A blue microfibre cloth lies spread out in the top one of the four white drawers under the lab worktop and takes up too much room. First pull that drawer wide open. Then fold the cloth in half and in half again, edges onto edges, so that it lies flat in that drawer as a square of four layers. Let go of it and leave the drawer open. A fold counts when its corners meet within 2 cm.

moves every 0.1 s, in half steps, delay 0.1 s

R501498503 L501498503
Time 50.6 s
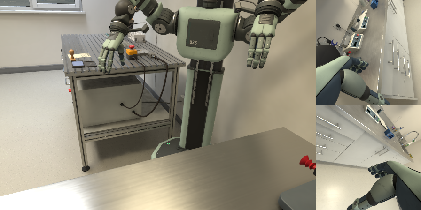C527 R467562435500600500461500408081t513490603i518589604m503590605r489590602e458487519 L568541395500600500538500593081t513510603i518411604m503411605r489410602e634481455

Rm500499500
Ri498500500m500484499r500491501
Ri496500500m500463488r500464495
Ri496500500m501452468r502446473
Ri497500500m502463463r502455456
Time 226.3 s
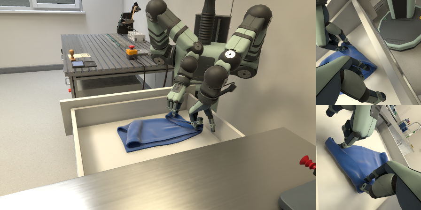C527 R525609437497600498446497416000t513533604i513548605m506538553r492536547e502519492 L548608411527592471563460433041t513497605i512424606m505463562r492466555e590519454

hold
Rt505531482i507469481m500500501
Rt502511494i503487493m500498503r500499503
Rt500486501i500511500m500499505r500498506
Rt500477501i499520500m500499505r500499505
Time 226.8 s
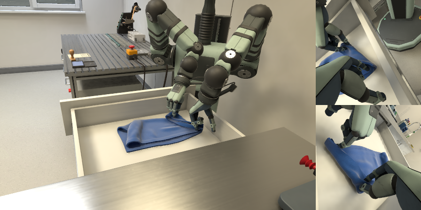C527 R525609437498600498446497416000t513532604i514549605m506537554r492535549e502519492 L548608411528592471563460433041t513497605i512424606m505463562r492466555e590519454

Rt499475500i498522500m500500505r500499505
Rt500484500i499515500m500500505r500500503
Rt500494500i500505500
Rt499500500i500499500r500500501
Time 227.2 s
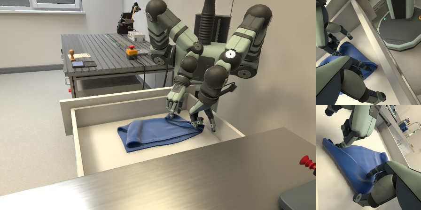C527 R525609437498600498446497416032t513509604i513570605m506537561r492534555e502519492 L548608411528592471563460433041t513497605i512424606m505463562r492466555e590519454

Rt500501500
R501498504t500501500
R503498505
R504496508
R504494508
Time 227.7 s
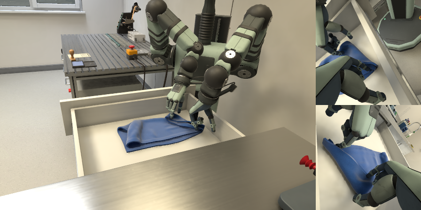C527 R525609438498600498446497416031t513510605i513569605m506537562r492534555e502519492 L548608411528592471563460433041t513497605i512424606m505463562r492466555e590519454

R503494509
R505494510
R505494510
R504494508
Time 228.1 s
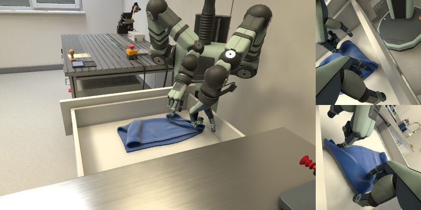C527 R526608439498600498446497416031t513510605i513569605m506537562r492534555e502518493 L548608411528592471563460433041t513497605i512424606m505463562r492466555e590519454

R504496508
R503496505
hold
R501498503
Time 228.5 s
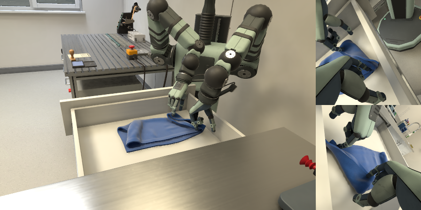C527 R526607440498600498446497416031t513510605i513569605m506537562r492534555e503517494 L548608411528592471563460433041t513497605i512424606m505463562r492466555e590519454

hold
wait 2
R497476501
R494454498500498500500
R477446486500486500500
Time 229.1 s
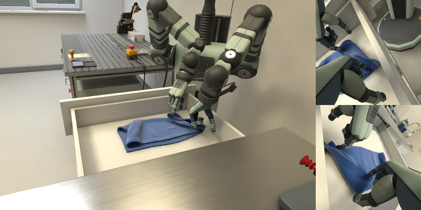C527 R526604440498600498446497416031t513510605i513569605m506537562r492534555e502517495 L548608411528592471563460433041t513497605i512424606m505463562r492466555e590519454

R457452471503474499500
R439468461503464499500
R431482456503458499500e397528518
R429492455503456499500t500501500
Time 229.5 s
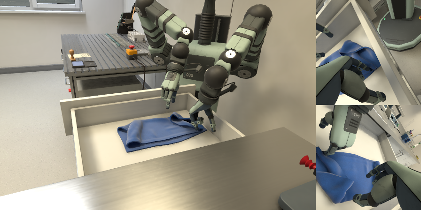C527 R517596433498600499464498407031t513510605i513568605m506537562r492534555e490515501 L548608411528592471563460433041t513497605i512424606m505463562r492466555e590519454

R427496454501456498500i500498500
R427500454501454498500t500503500i500497500
R426506452501454498500t501513498i501487498m500500499r500500499
R422514449500454500500t500502500i500498500m500500501r500500501
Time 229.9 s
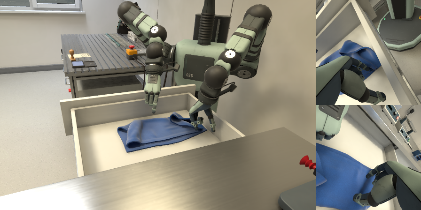C527 R501595423500600500495500400028t513511605i513566605m506537562r492534555e471523505 L548608411528592471563460433041t513497605i512424606m505463562r492466555e590519454

R420522448500456500500t500503500i500497500
R422526449500458500500t499502501i499498501r500500501
R427526452498460499500t500506500i500495500
R443522464497468501500t500509500i500496500
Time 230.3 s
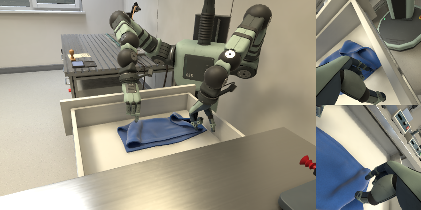C527 R484600412500600501526501403019t513517605i513560605m506537563r492534556e462532503 L548608411528592471563460433041t513497605i512424606m505463562r492466555e590519454

R461516476499478502500t500505500i500495500
R483506488t500505500
Ri500496500
Rt500508498i501492498m500500499r500500499
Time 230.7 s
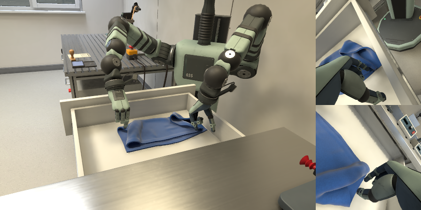C527 R477603408500600501538501408009t513524605i513555605m506537563r492534556e462538499 L548608411528592471563460433041t513497605i512424606m505463562r492466555e590519454

R501498503t502518494i503483494m500500497r500500497
R501500503t500501500i500499500m499500500r500500499 L501496503
R502514501t500505498i500496499m500500499r500500499 L496482507
R502526501498500499500t499491503i498508503m500500502r500500502 L490464511500498500500
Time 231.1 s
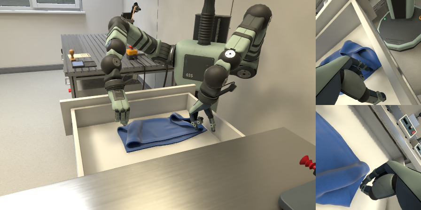C527 R477604408500600500538500408000t513533603i514546603m505537561r492534554e462538499 L548608412528592471563460433041t513497605i512424606m505463562r492466555e590519454

R502530501t499494502m500500501 L487462513500488500500
R502524501 L488468511500478500500t500492500i500508500m500500499r500500499
R502516501 L491480508502470501500t500500499i500500499m500500501r500501500
R504512501 L492488504501466503500t500498500i500502500m500500501
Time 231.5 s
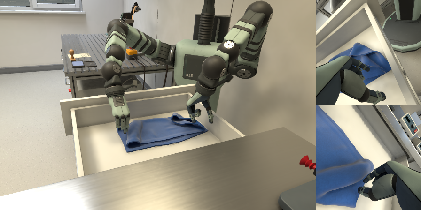C527 R477609408500600500538500408005t512527605i513552605m505537563r492534556e461540498 L545601414531592474570460440036t512494605i512428606m505463562r492466555e592517457

R502510501 L492492504501466503500t500497500i500502500m500500501r500500501
R502508501 L492492504501466503500t500494500i500507500m500500499r500499500
R502506501 L492492504499468502500t501482498i502519498m500500497r500499498
R501506503 L495492503500470500500t500501500i500501500m500500499r499500500
